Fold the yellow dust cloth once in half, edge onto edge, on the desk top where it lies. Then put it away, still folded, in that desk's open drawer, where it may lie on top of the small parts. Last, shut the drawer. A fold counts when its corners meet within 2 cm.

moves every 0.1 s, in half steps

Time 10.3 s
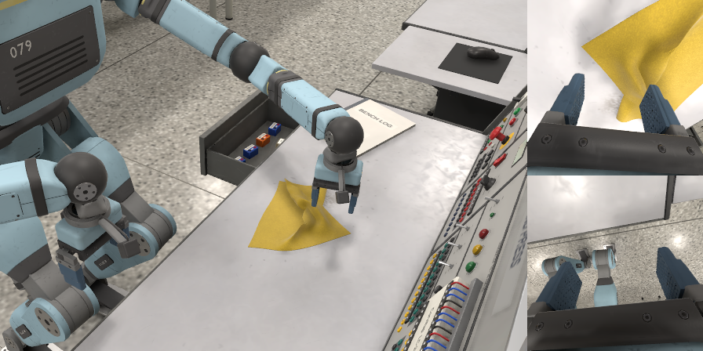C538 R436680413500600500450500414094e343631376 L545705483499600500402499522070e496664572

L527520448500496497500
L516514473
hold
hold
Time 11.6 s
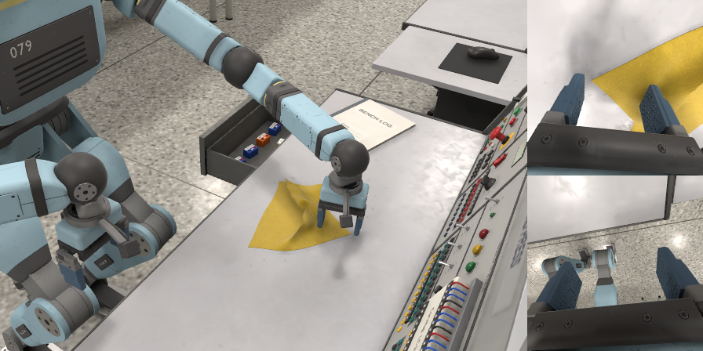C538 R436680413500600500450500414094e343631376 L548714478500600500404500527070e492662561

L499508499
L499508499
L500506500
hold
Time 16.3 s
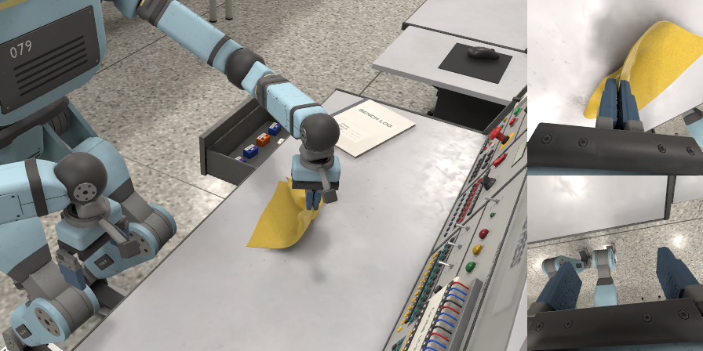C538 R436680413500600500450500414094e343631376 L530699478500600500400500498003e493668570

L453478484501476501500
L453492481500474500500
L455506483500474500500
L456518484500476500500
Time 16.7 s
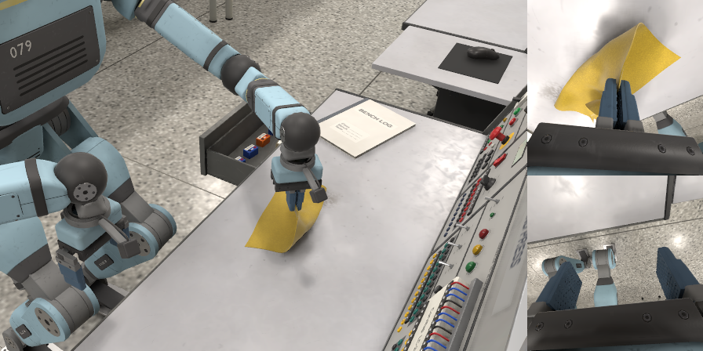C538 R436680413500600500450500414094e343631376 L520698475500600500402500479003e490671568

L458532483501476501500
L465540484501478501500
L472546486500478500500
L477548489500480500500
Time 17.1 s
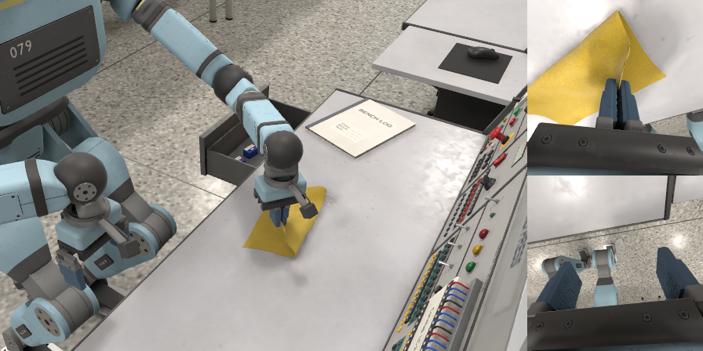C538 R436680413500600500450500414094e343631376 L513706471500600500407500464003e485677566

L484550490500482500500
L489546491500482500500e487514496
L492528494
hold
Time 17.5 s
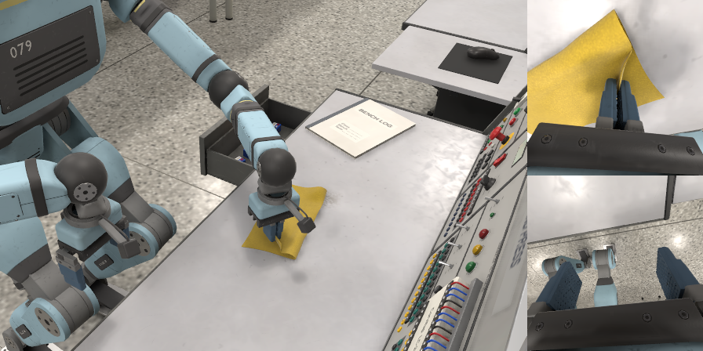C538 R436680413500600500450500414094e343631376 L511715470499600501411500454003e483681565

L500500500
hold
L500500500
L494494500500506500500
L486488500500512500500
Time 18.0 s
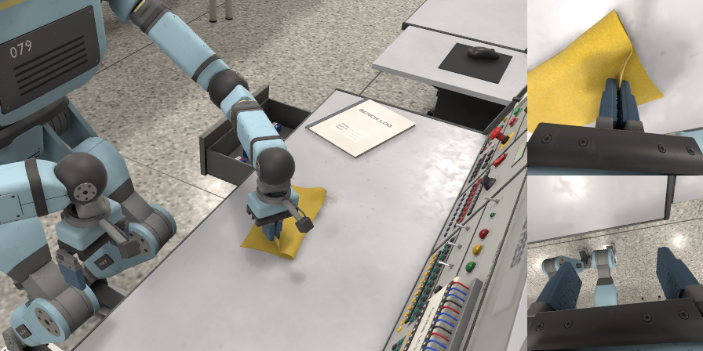C538 R436680413500600500450500414094e343631376 L510714470499600500410500455003e483681565

L484494499
L486504497500504500500
L492508500
L497506500500500500521
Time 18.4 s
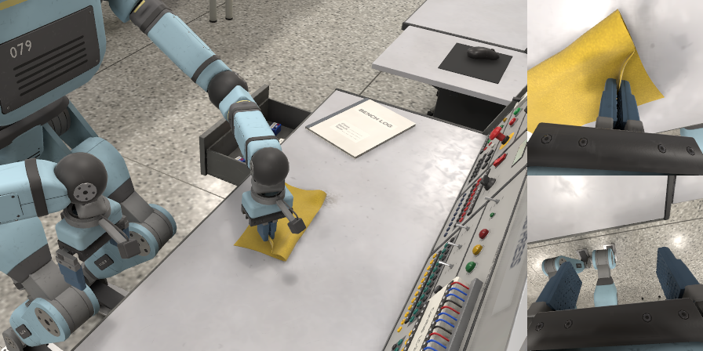C538 R436680413500600500450500414094e343631376 L507714470500600500409500459003e482681565

L501504501
L504502501500500500523
L506504503
L501504501
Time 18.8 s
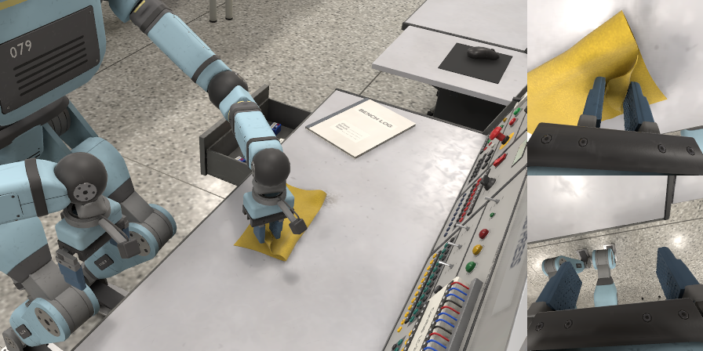C538 R436680413500600500450500414094e343631376 L508715470500600500409500459026e482681566

L484504493
L466504483
L458502480
L458502483
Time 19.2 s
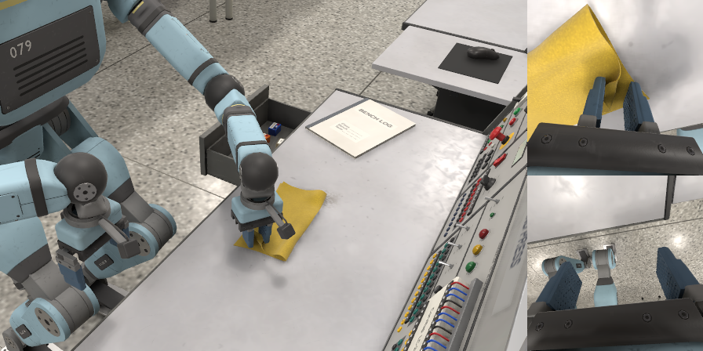C538 R436680413500600500450500414094e343631376 L501716467500600500409500459026e480683564

L458502483
L460496483
L473476487
L490454499500498500504
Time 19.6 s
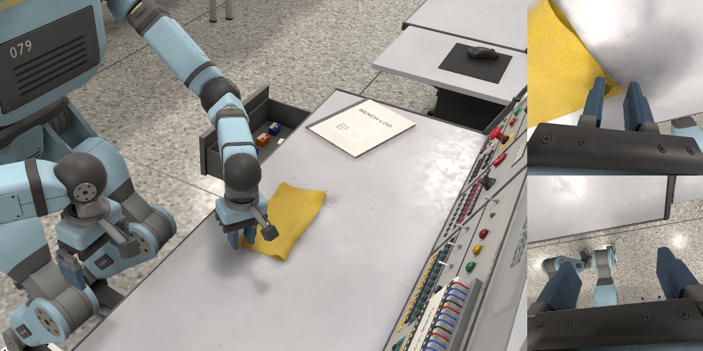C538 R436680413500600500450500414094e343631376 L494712464500600500409500459026e478684561

L514446520500490500500
L537454543500480500510
L553474565500468500500
L559492580500462500508
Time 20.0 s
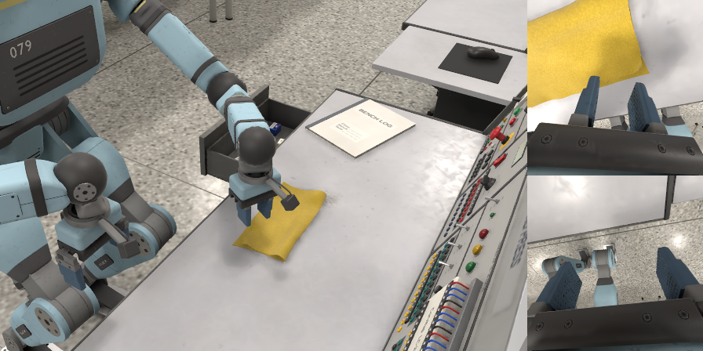C538 R435680413500600500450500414094e343631376 L502704475500600500418500443045e482683567

L562502585500460500500e529502575
L562502585500458500508e536490579
L563500584500458500500e528492577
L562502582501460501507e528486577
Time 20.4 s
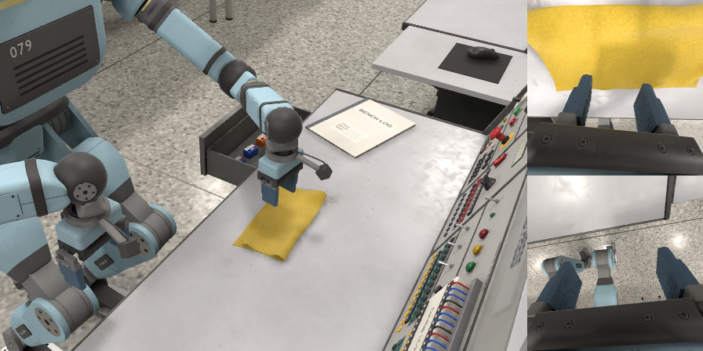C538 R436680413500600500450500414094e343631376 L516704493500600500440500420061e488683584

L560502581501460501500e524486572
L558500578500462500503
L544500561500470500500
L531500543500480500500
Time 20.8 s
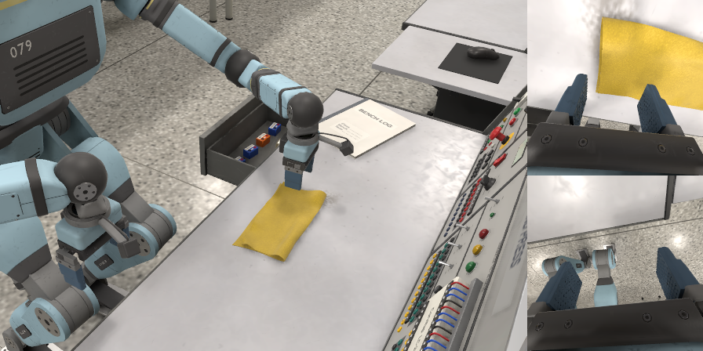C538 R436680413500600500450500414094e343631376 L527704508500600500462500408064e491682598

L515502521501490499500
hold
L500500500
hold
R503502503
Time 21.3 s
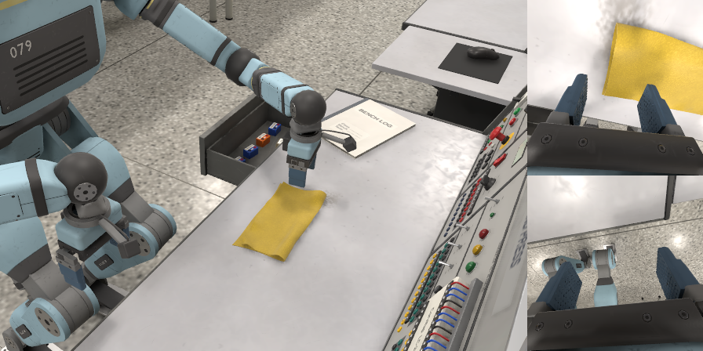C538 R436680413500600500450500414094e343631376 L528705510500600500464500407064e491682600

R520512517500498500500
R541524533500494500500
R559536546500492500500
R569542556500490500500
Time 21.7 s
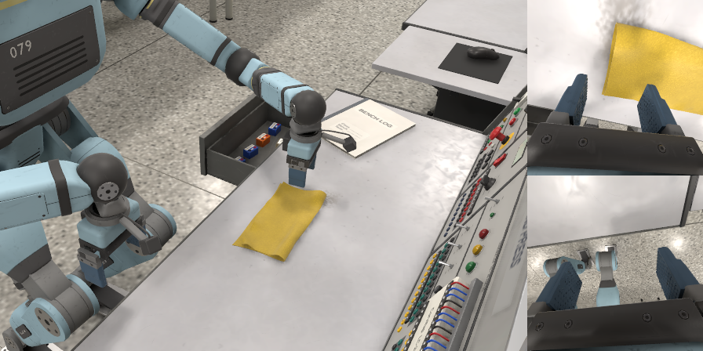C538 R444685420500600500453500412094e353634378 L528705510500600500464500407064e491682600

R572544558500490500500
R568542557500490500500
R554532546500492500500
R538522533
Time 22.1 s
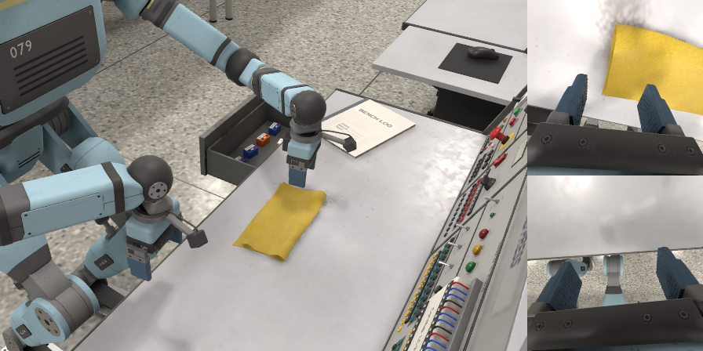C538 R458694432499600500459500409094e371640384 L528705510500600500464500407064e491682600

R518510516500498497500
R506504503
hold
hold
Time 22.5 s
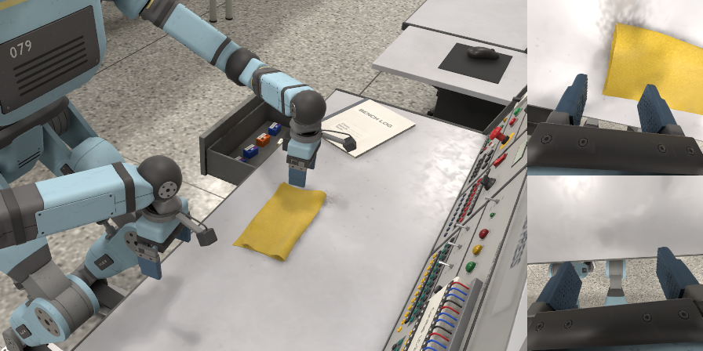C538 R460695433500600500460500408094e373641385 L528704510500600500464500407064e491682600

L501506499500502500500
L499530490500510500500
L497554483500516500500
R501500501 L497556486499512501500
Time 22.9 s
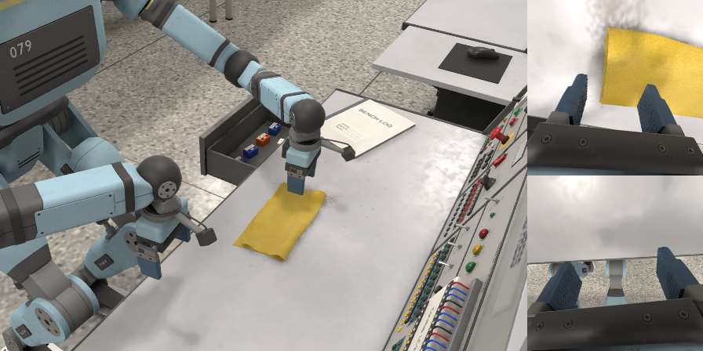C538 R460695433500600500460500408094e373641385 L528711508500600501458501409064e490683599

L500544494
L500526500500502500500
L500514500
L500510500
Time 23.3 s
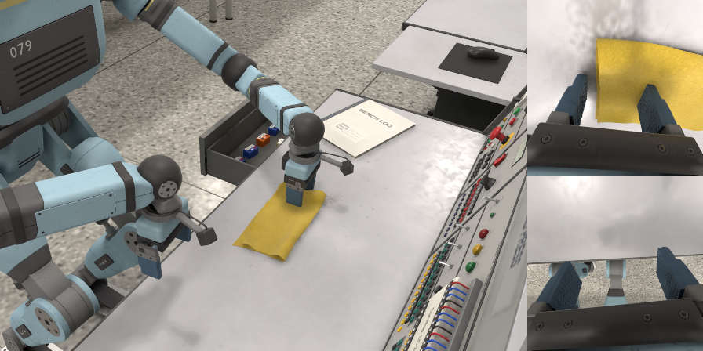C538 R460695434500600500460500408094e373641385 L528717507500600500456500410064e488685598

hold
hold
L499510501501500499490
L497510497
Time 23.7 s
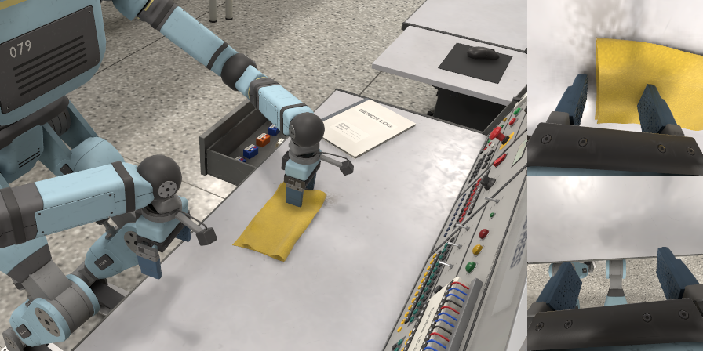C538 R460695434500600500460500408094e373641385 L528717507500600499456499410064e488685598

L497510494503500500479
L496510493
L496510493503498500490
L493510490
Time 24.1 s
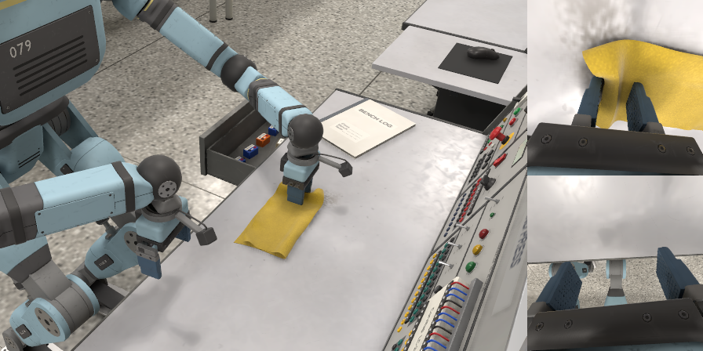C538 R460695434500600500460500408094e373641385 L527717505499600499456499410032e488685597

L493510490501500499490
L494510489
L496510490503500500490
L494510489
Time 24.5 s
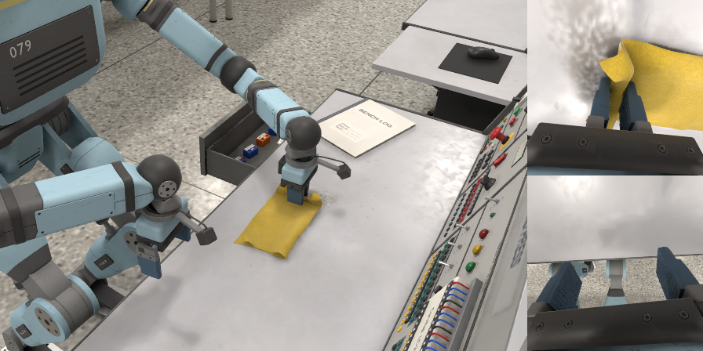C538 R460695434500600500460500408094e373641385 L526717503500600499456499410015e488685595

L493510490500500500492
L493510490500500500492
L494510491503500500493
L494510491503500500493
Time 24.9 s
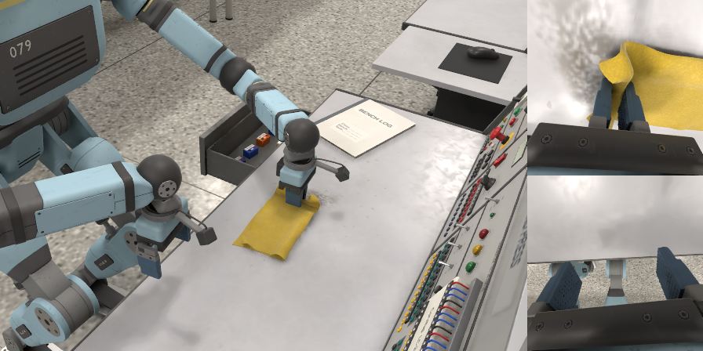C538 R460695434500600500460500408094e373641385 L525717501500600500456500410012e487685593

L496510493500500500494
L500510497500500500494
L500510500500500500494
hold
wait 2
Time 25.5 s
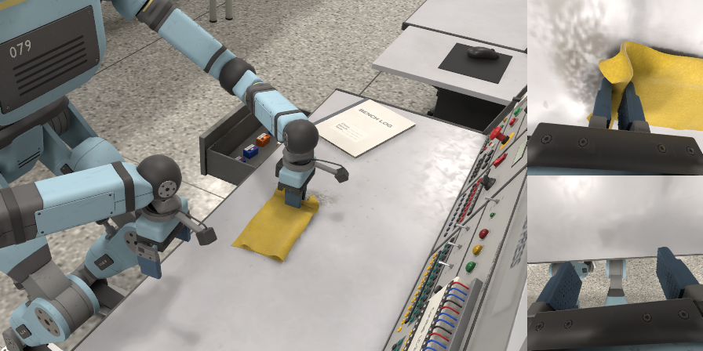C538 R460695434500600500460500408094e373641385 L524717500500600499456499410012e487685592

L497488494
L494464489
L492444483501500499495
L492438483500500500495
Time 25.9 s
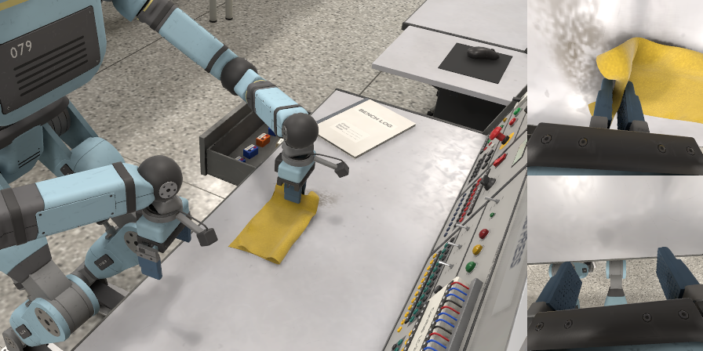C538 R460695434500600500460500408094e373641385 L523710498500600500456500410011e488683590

L493446484500500500495
L494460489
L497480494
hold
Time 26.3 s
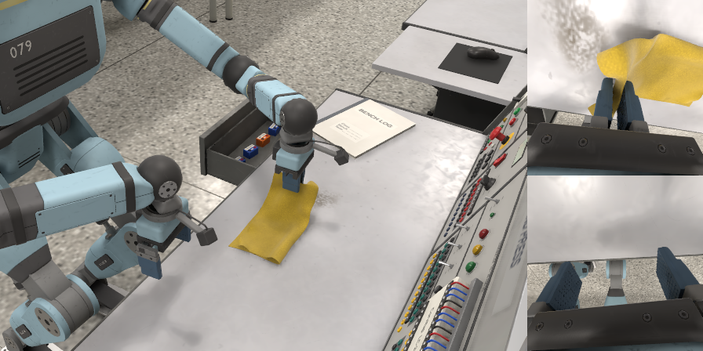C538 R460695434500600500460500408094e373641385 L522701496500600500456500410010e490681587

hold
L500500500
hold
L500496497
L493476484e517472492
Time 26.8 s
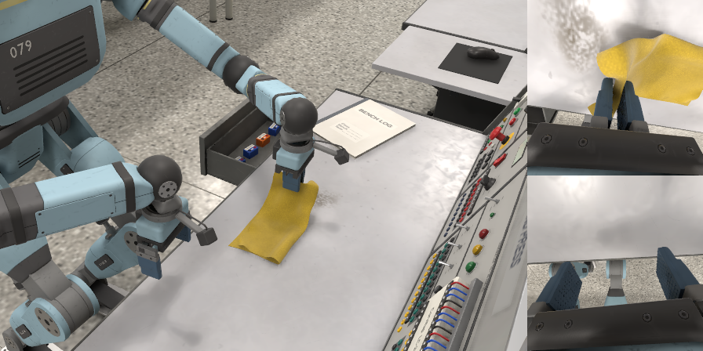C538 R460695434500600500460500408094e373641385 L522700495500600500456500410010e490681587

L485452467e534444483
L476430453e540424472
L472418443e538410462
L471412439e534400455
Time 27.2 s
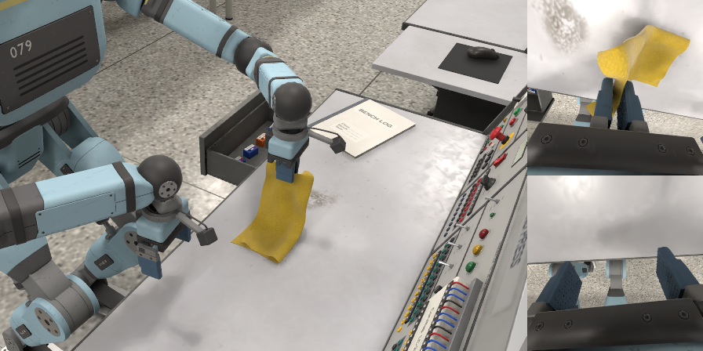C538 R460695434500600500460500408094e373641385 L517685484500600500456500410010e498665581

L471412439e529396452
L471412442e519402448
L471416442e509408446
L472436440e496432442
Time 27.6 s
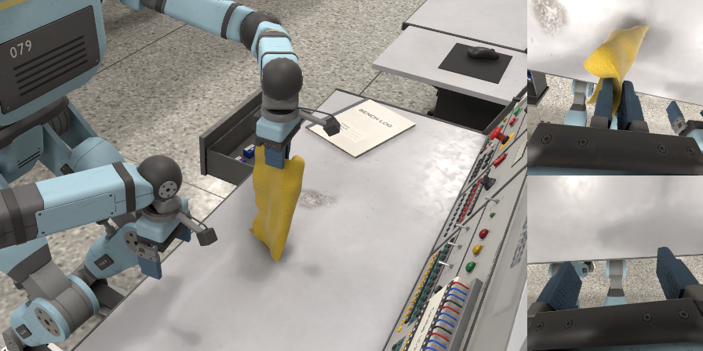C538 R460695434500600500460500408094e373641385 L510666471500600500456500410010e502643570

L472464443e486464443
L483514466
L497552494
L511566523
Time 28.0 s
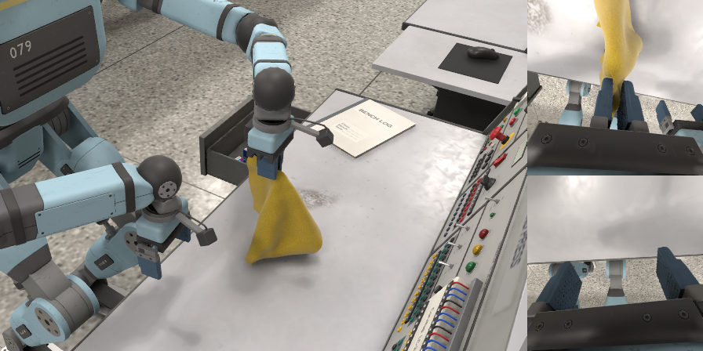C538 R460695434500600500460500408094e373641385 L508671466500600500456500410010e500642563

L521560541
L525556551
L524556552
R500500500 L525558551
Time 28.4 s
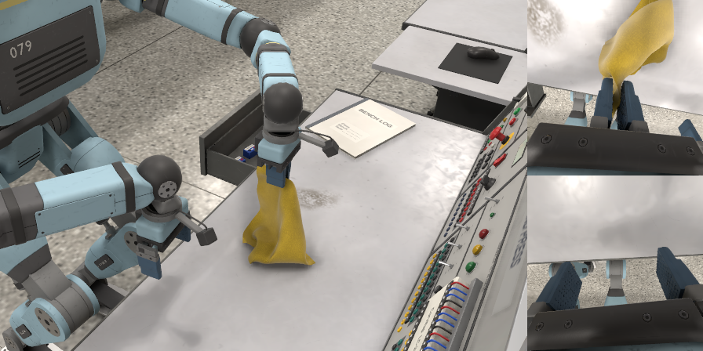C538 R460695434500600500460500408094e373641385 L512682475500600500456500410010e502649574

L524556550501500501500e507522550
L524556550e505520548
L525556551e504522550
L525556551
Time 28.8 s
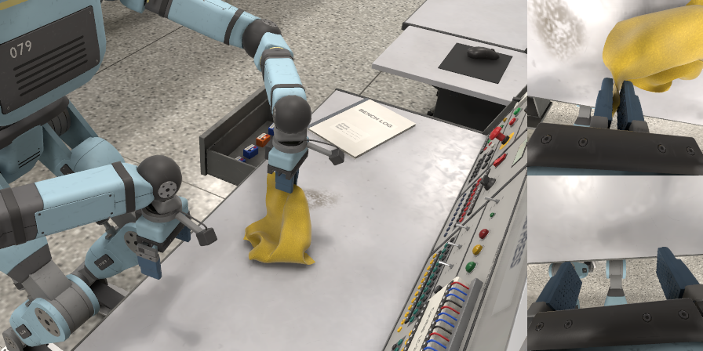C538 R460695434500600500460500408094e373641385 L518696488500600500456500410010e503654585

L525554551
L524556550
L524554550
L521546544
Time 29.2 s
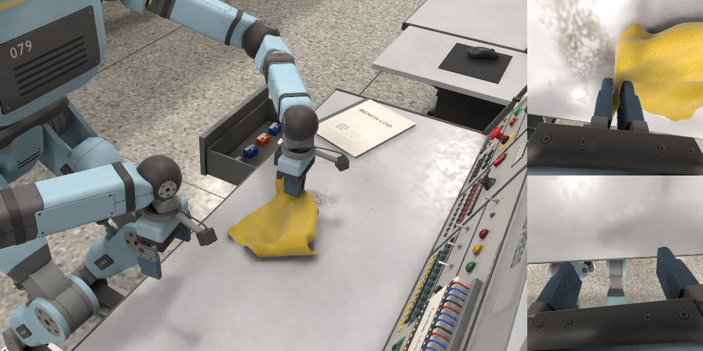C538 R460695434500600500460500408094e373641385 L524708499499600500456500410010e503660595

L518534538e493522532
L517526534e493518530
L515520530e497508525
L510512518
